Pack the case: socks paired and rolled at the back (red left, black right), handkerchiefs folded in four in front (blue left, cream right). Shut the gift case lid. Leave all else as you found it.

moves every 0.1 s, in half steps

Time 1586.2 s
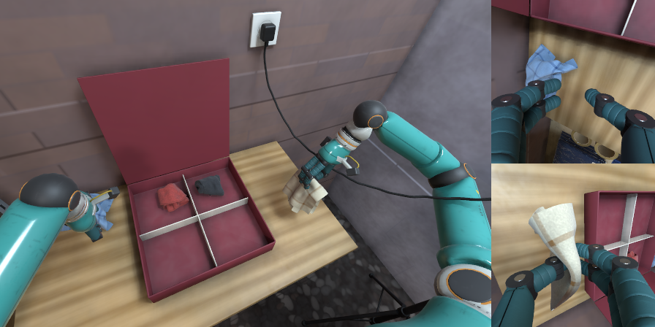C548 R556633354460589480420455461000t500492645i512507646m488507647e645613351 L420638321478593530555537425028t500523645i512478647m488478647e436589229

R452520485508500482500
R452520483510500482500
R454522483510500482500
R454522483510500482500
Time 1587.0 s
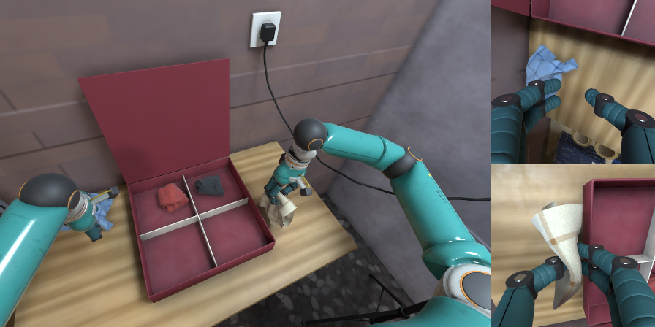C548 R536642347487599493411485456000t500492645i512507646m488507647e611609358 L420638321478593530555537425028t500523645i512478647m488478647e436589229

R451522477513500474500e412462492
R454516479515500474500e414460486
R456518479513500474500e410464478
R454518479513500474500e411466472 Le500500498
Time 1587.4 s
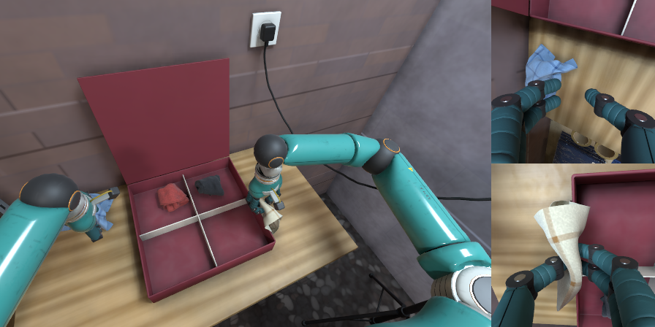C548 R525648342509599504411510456000t500492645i512507646m488507647e592601354 L420638321478593530555537425028t500523645i512478647m488478647e436589229

R456520479512500478500e417468468
R462524481510500478500e425476466
R462518483510500480500e425474460
R464524481510500480500e431484458
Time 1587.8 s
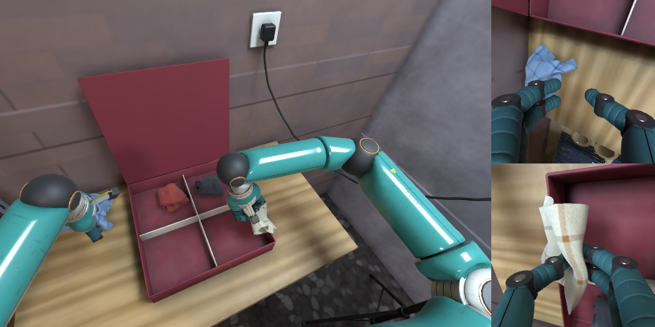C548 R517653338526596512414529458000t500492645i512507646m488507647e574596347 L420639321478593530555537425028t500523645i512478647m488478647e436589229

R464520483510500484500e435484457
R468526483508500486500e439492457
R470522485508500486500e445490455
R474520485506500488500e449494457
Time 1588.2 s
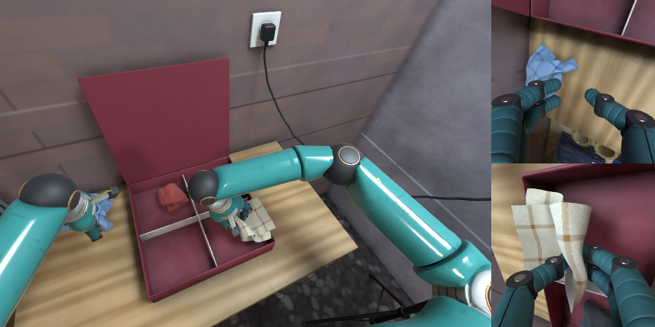C548 R510656335536591518418541460000t500492645i512507646m488507647e560593337 L420638321478593530555537425028t500523645i512478647m488478647e436589228

R484512492504500492500e471498471
R494504498
hold
hold
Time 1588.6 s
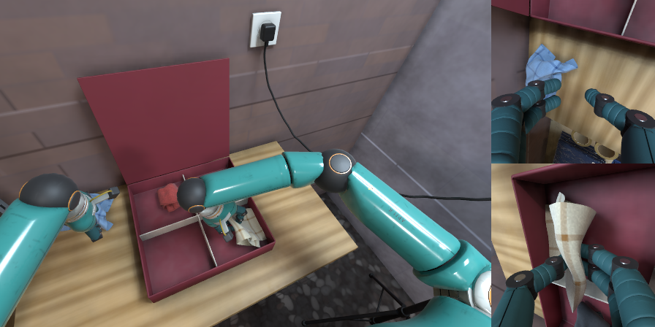C548 R508659334541589520420546461000t500492645i512507646m488507647e556593333 L420638321478593530555537425028t500523645i512478647m488478647e436588228

hold
hold
hold
R494504498
R486510494502500498500
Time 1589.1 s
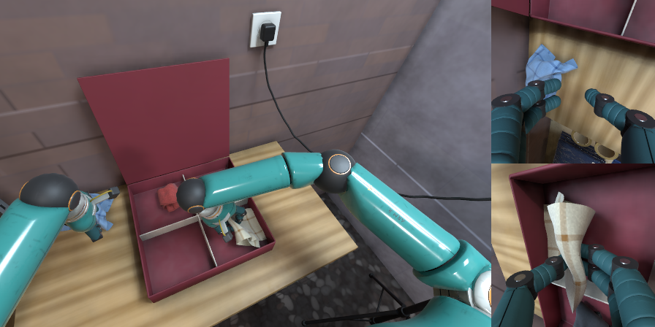C548 R507659334541589520420546461000t500492645i512507646m488507647e556593333 L420638321478593530555537425028t500523645i512478647m488478647e436588228

R484512492502500496500
R484510494502500494500
R486510494
R486510492502500496500
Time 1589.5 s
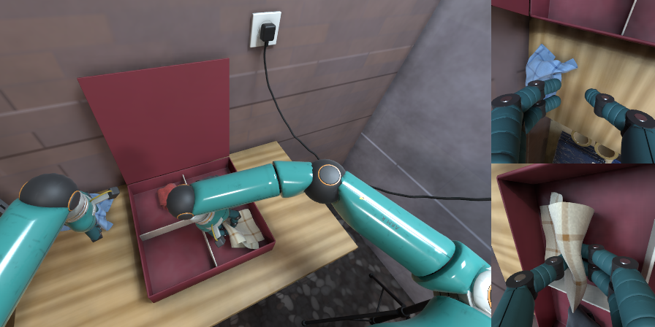C548 R504662332544587522422549462000t500492645i512507646m488507647e551596328 L420638321478593530555537425028t500523645i512478647m488478647e436588228

R484508492502498496500
R484508494502498496500
R492506496502500498500
R498502498
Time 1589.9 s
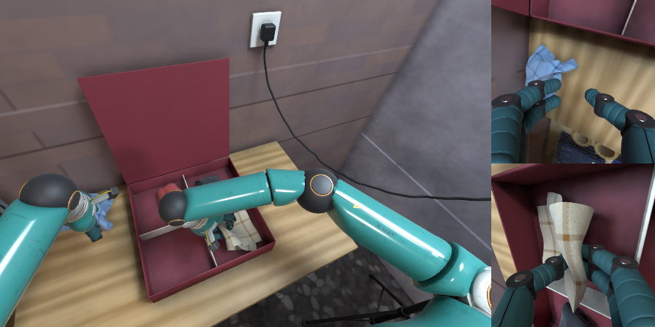C548 R501663331546586523423551462000t500492645i512507646m488507647e547599324 L420638321478593530555537425028t500523645i512478647m488478647e436588228

hold
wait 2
R502498502t500508497m500493497
R504498504t500503498i500498499m500497498
R506496504t500495500i500505500m500505499
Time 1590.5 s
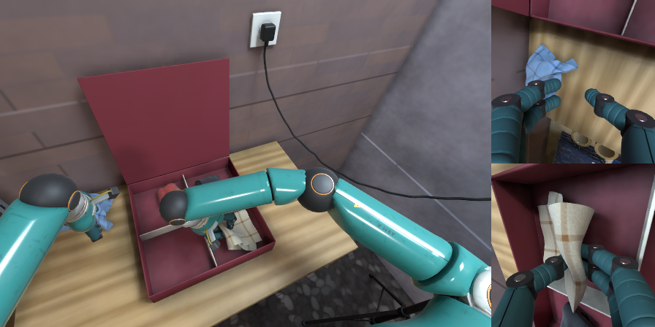C548 R502663331546586523423551462000t500492645i512507646m488507647e548598324 L420638321478593530555537425028t500523645i512478647m488478647e436588228

R506494502t500494501i500505501m500505500e502486502
R502492500t500488502i500511501m500512501e500484494 Le500508500
R496490498t500494501i500506501m500506501
R488488494498500502500t500494500i500507500m500506500
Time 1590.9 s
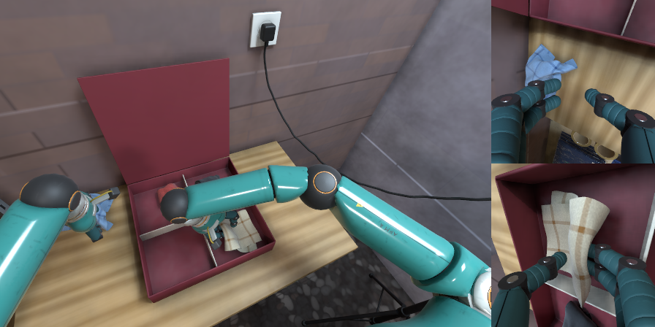C548 R502662331546586523423551462014t500484646i512515647m488515647e548596324 L420638321478593530555537425028t500523645i512478647m488478647e436590229

R478482490496500508500i500503500m500503500
R472486487494500510500
R468486487494500512500
R464482483492500518500
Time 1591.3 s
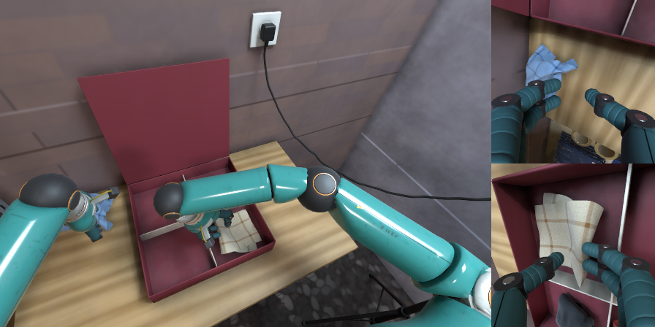C548 R496658329540590520420545460021t500480645i512519647m488519647e547595322 L420638321478593530555537425028t500523645i512478647m488478647e436589228

R466476483489500524500t500499500i500501500m500501500
R488466494487500528500
R510458504485500530500t500498500i500502500m500502500
R520454508483500532500e576460570
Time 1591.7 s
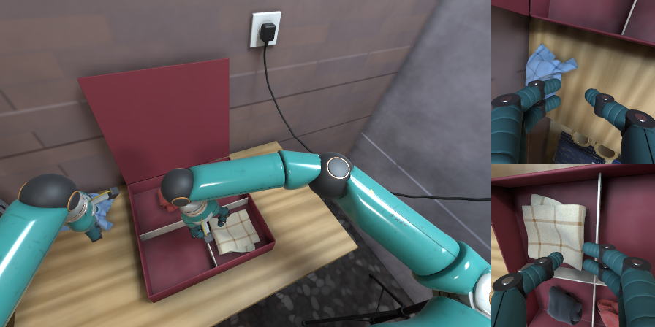C548 R493651327521597511413524457023t500479645i512520647m488520647e554589330 L420638321478593530555537425028t500523645i512478647m488478647e436589229

R522454506483500532500i500502500
R528462509485500528500t500499500m500501500
R538474513488500522500
R540478513490500520500
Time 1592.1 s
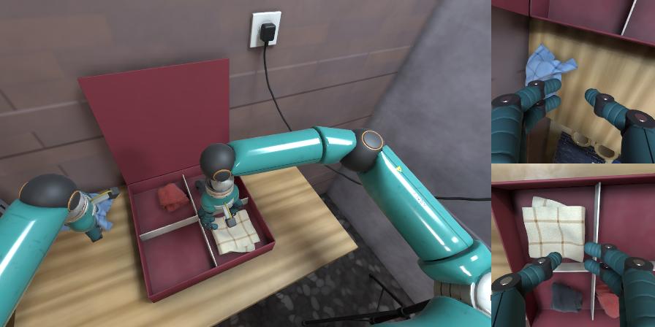C548 R498643329500600501410501456026t500478645i512521647m488521647e571584343 L420638321478593530555537425028t500523645i512478647m488478647e436589228

R540478513490500520500t500499500i500501500m500501500
R542478515488500520500
R538480513490500518500
R524488509494500510500
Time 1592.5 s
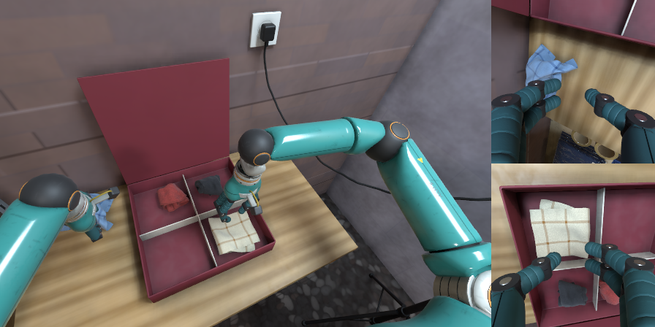C548 R507638331485599494412484456028t500477646i512522647m488522647e588585350 L420638321478593530555537425028t500523645i512478647m488478647e436589228

hold
hold
R500502500500500500500
hold
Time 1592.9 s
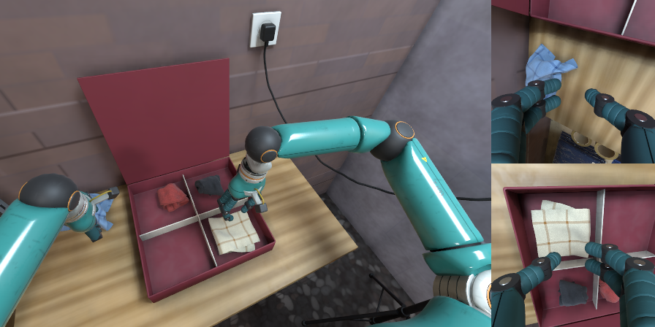C548 R508638332484598492412482456028t500477646i512522647m488522647e590585351 L420638321478593530555537425028t500523645i512478647m488478647e436589228

R500500500
hold
hold
hold
R498500500
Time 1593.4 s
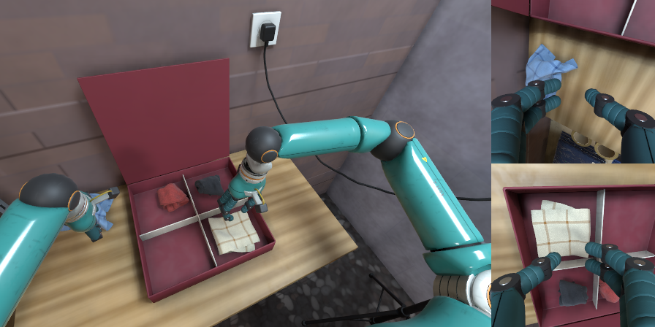C548 R508638332484598492412482456028t500477646i512522647m488522647e590585351 L420638321478593530555537425028t500523645i512478647m488478647e436589228

hold
hold
hold
R530496509498514504500m500501500e538490507 L492520510496498498500
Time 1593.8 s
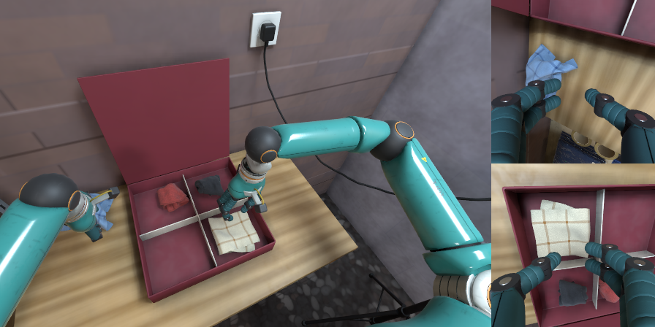C548 R508638332483598493411482457028t500477646i512522647m488522647e590585351 L420638321478593530555537425028t500523645i512478647m488478647e436589228

R558492517498526508500t500499500i500501500e576488514 L484540520492496494500
R567492524498530508500e588492514 L483548524490494492500
R565492523496530508500t500498500i500502500m500501500e584494508 L483546524490494494500
R564490521496530508500 L482548522490496494500
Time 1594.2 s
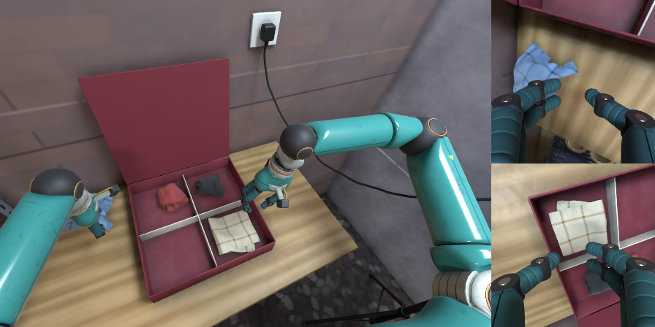C548 R520636336476597495406476476030t500476646i512523647m488523647e608583354 L416648325482596523559529425028t500523645i512478647m488478647e437593238

R562490519498530508500m500502500 L482546520492496494500
R560490519498528508500t500499500 L484540518494496494500
R558494517498524508500t500499500i500501500 L488538516494496494500
R558498519500522508500t500499500 L490536514494496496500
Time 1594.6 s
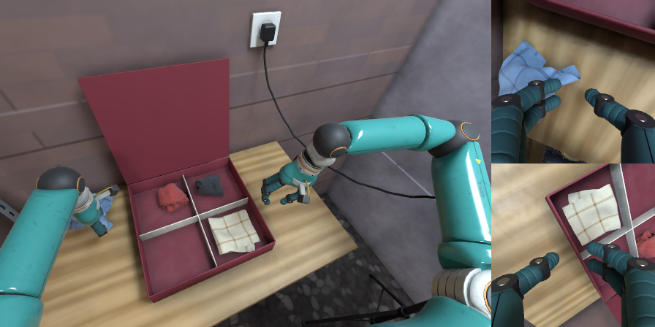C548 R533634340469595499405469497033t500474646i512524647m488525647e625583353 L413657329487598517563522425028t500523645i512478647m488478647e439599247

R560498519500522508500t500498500i500502500m500501500 L488536514494498496500
R560498519500522508500t500499500 L488536514494498496500
R560498519500524510500 L490536514496496498500
R560500519502524510500e577498468 L492542508498498498500
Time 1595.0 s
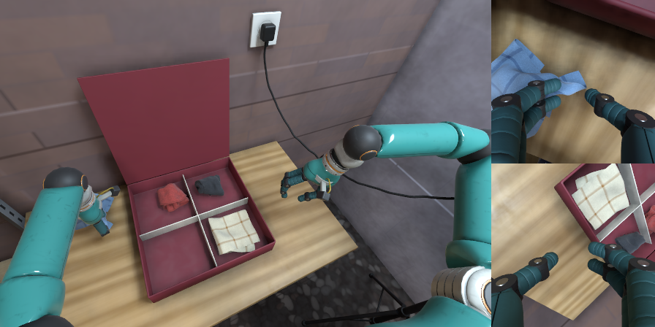C548 R548634345462592506409462515036t500473646i512526647m488525647e642584348 L410666332489599512565516426028t500523645i512478647m488478647e443604254

R554500517502522508500 L496548502
R532500511500512504500 L498532502
hold
Lt500502501
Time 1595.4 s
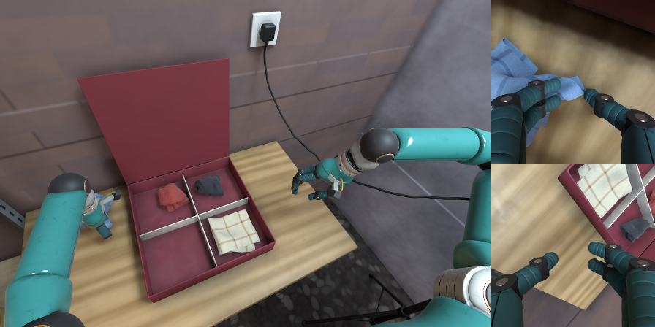C548 R554634347460591510411459522036t500473646i512526647m488525647e652584343 L410670332490599512565516426027t500522645i512478647m488478647e444606256

hold
L498508500500500502500
Lt500502502
L498510500500500500500t500501501i500502500m500502500
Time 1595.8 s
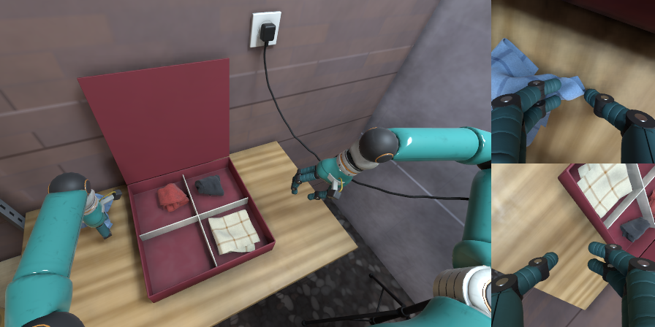C548 R554634347460591510411459522036t500473646i512526647m488525647e651584344 L410670332490599512565516426027t500522645i512478647m488478647e444606256

L498512500498500498500t500496499i500505498m500505498
Lt500492498i500509498m500509498
L498512500498500500500t500491497i500508497m500509497
Lt500493498i500506498
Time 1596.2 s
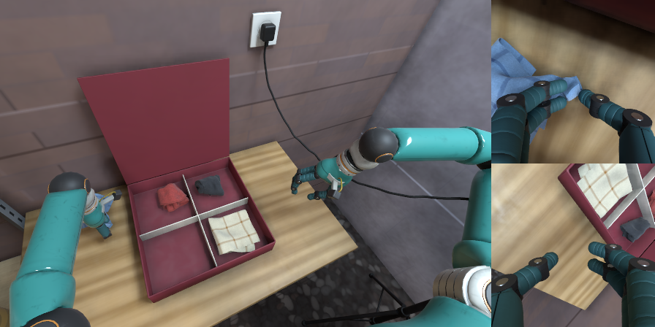C548 R554634347460591510411459522036t500473646i512526647m488525647e651584344 L410671332491599510565514426013t500515643i512485645m488485645e444607257

L498508500t500495499i500505499m500505499
hold
L498504502500500500500i500503500
L498504502t500498501i500503500m500503500
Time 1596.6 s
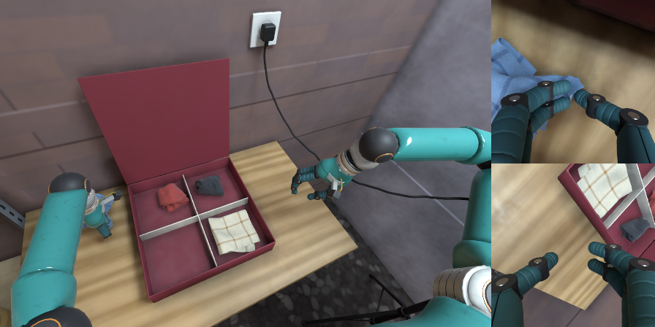C548 R554634347460591510411459521036t500473646i512526647m488525647e651584344 L410672332491599510565513426003t500510641i512490644m488489644e445607258

hold
Lt500498501i500502500m500503500
Lt500498500i500503500m500503500
Lt500497500m500503500
Li500503500
Li500503499m500504499
Lt500497499i500504499
Lm500504499
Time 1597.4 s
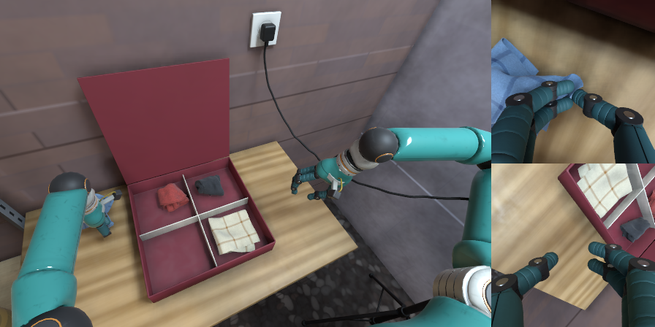C548 R554634347460591510411459521036t500473646i512526647m488525647e651584344 L410672332491599511565514426000t500507642i512494644m488493645e445607258

Lt500496499
hold
L500498500
L500484500i500504499m500504499
L500464498
L504446492504502504500t500496499m500504499
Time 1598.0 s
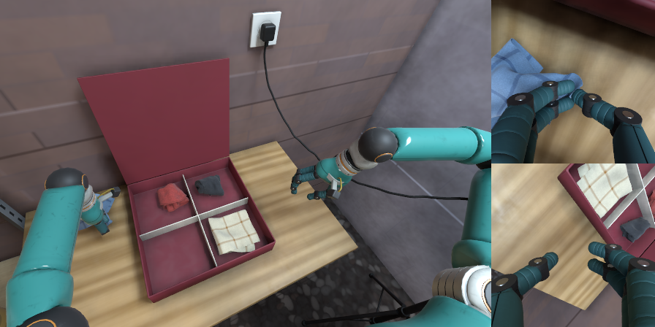C548 R554634347460591509411459522036t500473646i512526647m488525647e651584344 L410666332491599511565514425000t500507643i512494645m488494645e444606257

L508440488508504506500e477460457
Re500500498 L508438490508506506500t500495498i500505498
L504452492506504504500m500504498
L502474498t500495498
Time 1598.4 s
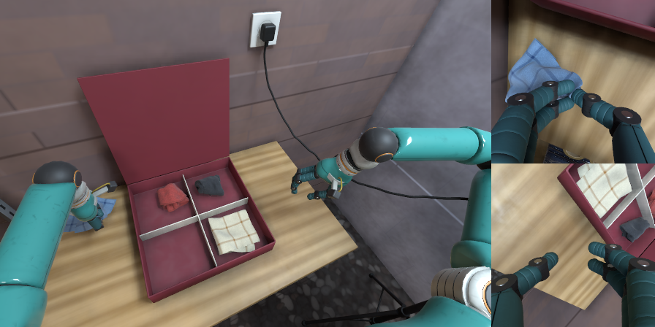C548 R554633347460591510411459521036t500473646i512526647m488525647e651584343 L412655330487598516562521424000t500506643i512494645m488494645e441598249

hold
hold
L500500500
L500486498502502502500
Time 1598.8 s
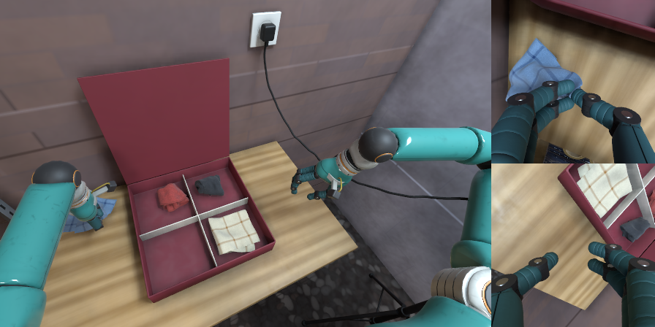C548 R554634347460591509411459522036t500473646i512526647m488525647e651584343 L412655330487598516562521424000t500506643i512494645m488495645e441598249

L502462494506502506500
L502444492508502508500
L504438490510502506500
L504438490510504506500
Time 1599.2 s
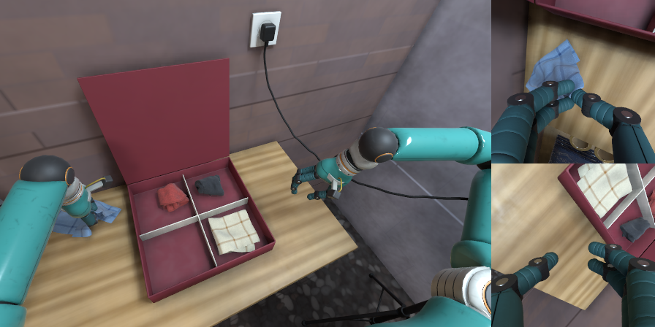C548 R554634347460591509411459521036t500473646i512526647m488525647e651584343 L412645329483596522560528425000t500506643i512494645m488495645e439593243

L506436490510504508500
L508436488512502508500
L510430486516504510500e493470454
L512428484518504512500e495470450
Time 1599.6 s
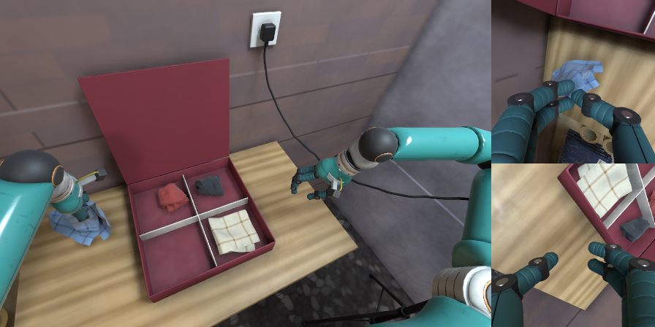C548 R553633347460591510411459521036t500473646i512526647m488525647e651583343 L414628326476591534554541427000t500506643i512494645m488494645e437588235

L514428482518504512500e495476450
L514430480518504512500e497482452
L512424482518506514500
L516426480518506512500
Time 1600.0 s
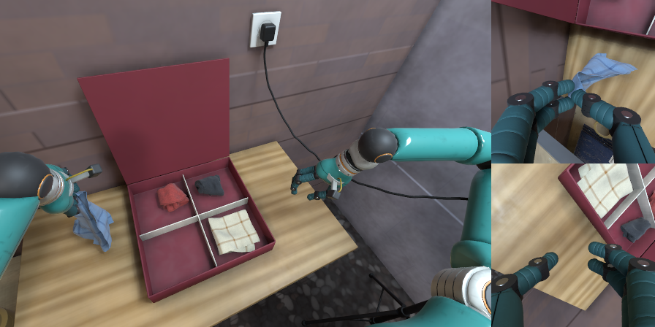C548 R554634347460591509411459521036t500473646i512526647m488525647e651584343 L417612322468583546547556432000t500506643i512494645m488494645e437583224

R500498500 L520422482518506510500
L524426483516506510500
L524426483516506510500
L524426481516506510500
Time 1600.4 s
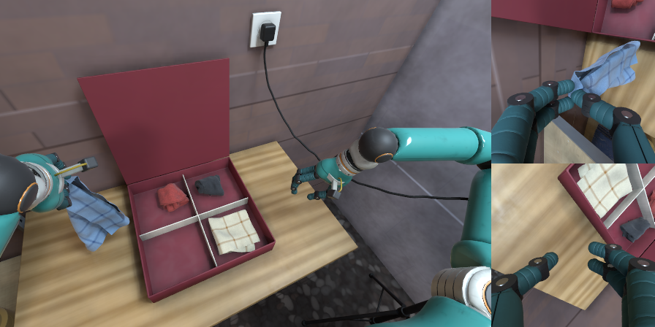C548 R554634347460591509411459521036t500473646i512526647m488525647e651584343 L422595319464573558539568438000t500506643i512494645m488494645e437580217

L526426479518506510500
L534432483516506508500e505484472
L548442489512508506500
L560450493512510506500
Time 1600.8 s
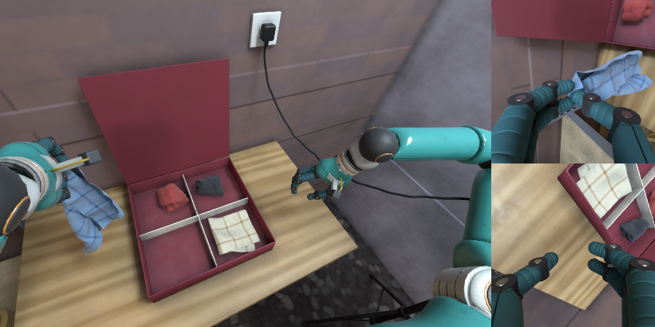C548 R554634347460591509411459521036t500473646i512526647m488525647e651583343 L431581316464564568531577444000t500506643i512494645m488494645e438577211

L562456493510510506500
L564452491510508506500
L564452491510508504500
L550462495508508504500
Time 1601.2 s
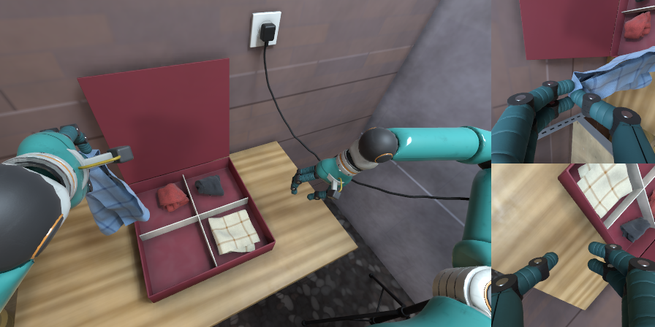C548 R554634347460591509411459521036t500473646i512526647m488525647e651583343 L443571314465558574525582448000t500506643i512494645m488494645e439575211

L524482499
L504498500502502500500
L498500500
hold
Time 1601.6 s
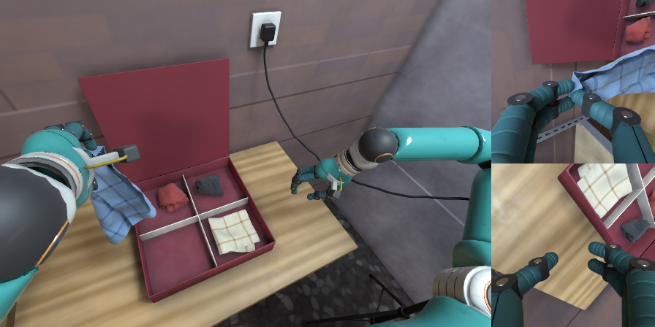C548 R554634347460591509411459521036t500473646i512526647m488525647e651583343 L446569314466556576523583449000t500506643i512494645m488494645e439574211

hold
hold
hold
hold
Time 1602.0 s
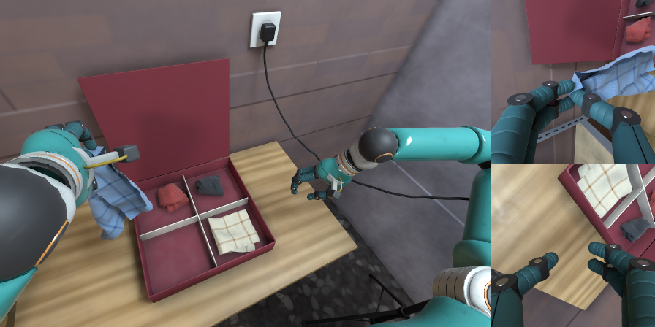C548 R554634347460591509411459521036t500473646i512526647m488525647e651583343 L446569314466556576523583449000t500506643i512494645m488494645e439574211

hold
hold
hold
hold
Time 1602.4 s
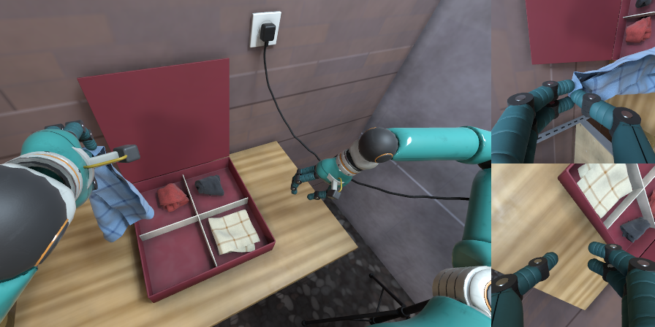C548 R554634347460591509411459521036t500473646i512526647m488525647e651583343 L446569314466556576523583449000t500506643i512494645m488494645e439574211

hold
R500502500498502500500
R498504498496502500500e498510504
R498504498494500500500e498514506
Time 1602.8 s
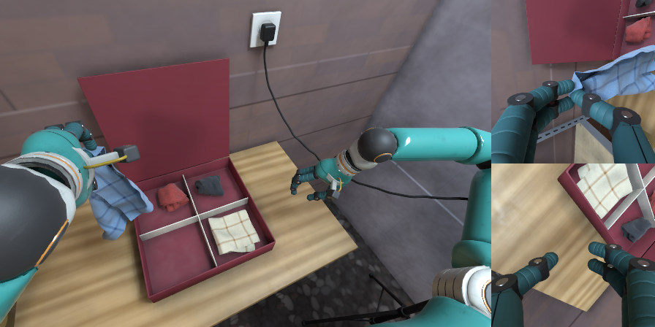C548 R553634347460591509411460523036t500473646i512526647m488525647e651584344 L446569314466556576523583449000t500506643i512494645m488494645e439575211

R496504496492500502500e498512504
R496506496490502502500e498512504 Le502494496
R496510496486502502500e496518506
R494510494484502502500e496520508
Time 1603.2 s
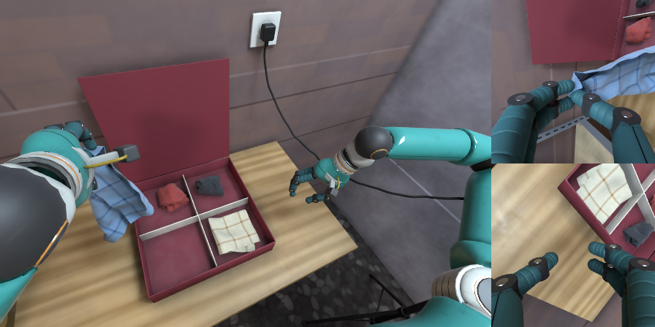C548 R553636346460591500412461528036t500473646i512526647m488525647e651587345 L446569314466556576523583449000t500506643i512494645m488494645e439574211

R494510494482504502500e496522508
R494510494480504502500e498524508
R496510494478504504500e500532508
R496508494476506505500e504534506
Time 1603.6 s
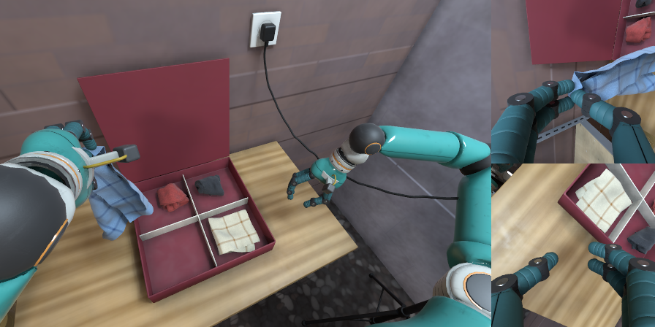C548 R551638344457590487414464536036t500473646i512526647m488525647e650593347 L446569314466556576523583449000t500506643i512494645m488494645e439574211

R498510494474506505500e504534504
R498510496472506505500e504536504
R500506498472508507500e506538502
R502504500472508507500e510540500
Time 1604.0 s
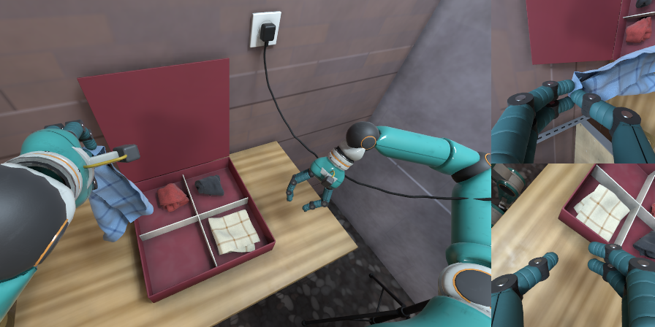C548 R551639343453584473417468546036t500473646i512526647m488525647e652601347 L446569314466556576523583449000t500506643i512494645m488494645e439574210

R504504502470510507500e512542496 Le498508504
R506502506470510509500e514544494
R510500510470512511500e518542490
R514500512470512511500e520544488
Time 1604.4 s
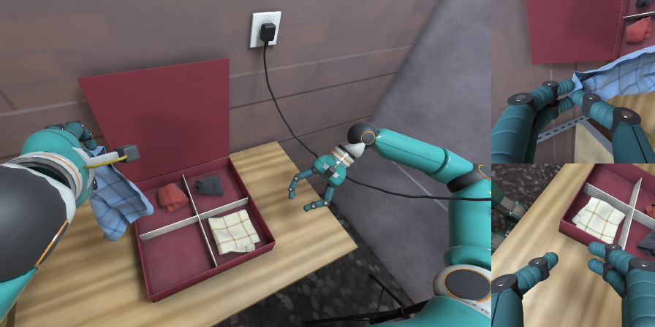C548 R553639344443571458424476561036t500473646i512526647m488525647e655610346 L446569314466556576523583449000t500506643i512494645m488494645e439574211

R518498516470514511500e522540485
R522496518472514511500e524538483
R524496521472514511500e526536481
R527498523474516511500e526536479
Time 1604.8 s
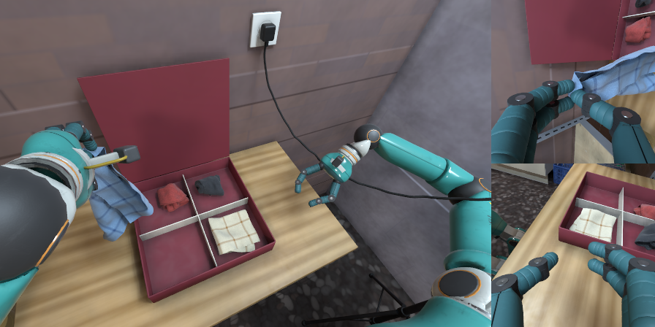C548 R557638348433556451434484573036t500473646i512526647m488526647e660618342 L446569314466556576523583449000t500506643i512494645m488494645e439575211

R531494527476516511500e529530475
R533494527478516512500e527526475
R535494529480516512500e527522475
R537496529482516512500e527520475
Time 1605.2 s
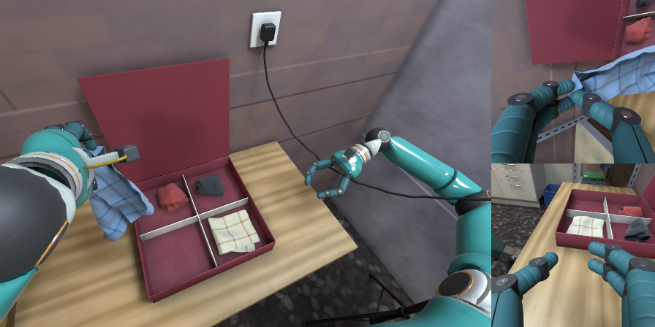C548 R564636353424543452443491582036t500473646i512526647m488525647e666624336 L446569314466556576523583449000t500506643i512494645m488494645e439574211

R535496527484514510500e525518477
R535494523486514510500
R534494521488512508500
R530494519490510506500
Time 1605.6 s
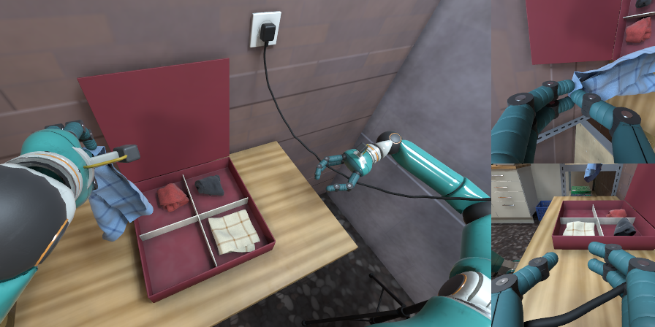C548 R572635359415531457454497589036t500473646i512526647m488526647e672627331 L446569314466556576523583449000t500506643i512494645m488494645e439575211

R526496517492510506500
R522498512492508506500
R518498510494506504500
R512498506e506494494
